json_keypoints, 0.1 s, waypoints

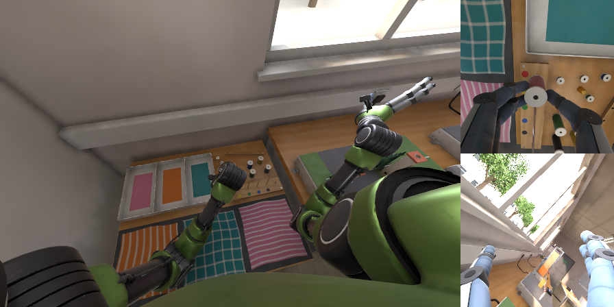R 463 -636 487, 49 -79 36, -68 -10 72, 126, tips 0 -75 146, 12 74 147, -12 74 147. L 393 -58 114, 0 1 -100, 100 0 0, 22, tips 0 20 145, 12 -21 147, -12 -18 146. Base. Head -10 55. Camera 104 -15 791, 56 -10 -82, -17 -98 0
{"right": {"points": [403.8, -541.4, 443.5, 513.0, -629.1, 433.9, 413.0, -643.6, 539.4], "thumb": [0.0, -74.9, 145.6], "index": [11.5, 73.7, 146.7], "middle": [-11.5, 73.7, 146.7]}, "left": {"points": [393.6, -58.5, 233.9, 414.2, -57.8, 113.9, 372.3, -57.9, 114.0], "thumb": [0.0, 19.9, 145.2], "index": [11.5, -20.7, 146.7], "middle": [-11.5, -17.7, 146.5]}, "base": [0.0, 0.0, 0.000], "head": [-0.174, 0.961]}

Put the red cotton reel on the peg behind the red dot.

{"right": {"points": [403.5, -541.9, 442.7, 512.8, -629.6, 433.1, 412.7, -644.1, 538.6], "thumb": [0.0, -74.8, 145.6], "index": [11.5, 73.6, 146.8], "middle": [-11.5, 73.6, 146.8]}, "left": {"points": [393.0, -57.6, 217.9, 406.8, -57.8, 98.0, 379.7, -57.9, 97.9], "thumb": [0.0, 12.7, 143.1], "index": [11.5, -12.5, 144.0], "middle": [-11.5, -13.4, 145.3]}, "base": [-0.2, 0.0, 0.000], "head": [-0.168, 0.961]}
